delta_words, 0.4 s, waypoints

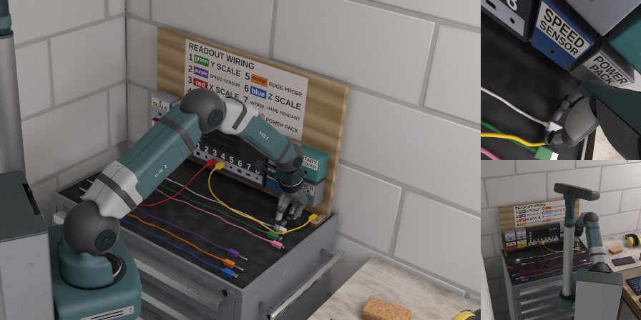R 194 1110 1666, -25 94 -24, 69 35 64, 17, tips 12 9 125, 20 42 116, 5 40 64. Base. Camera 1118, 3 48 88, 100 -6 0

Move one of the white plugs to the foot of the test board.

R left 1 down 2 near 1 tipaway 0 close 1t500500500i500500500m500500501 B500500500
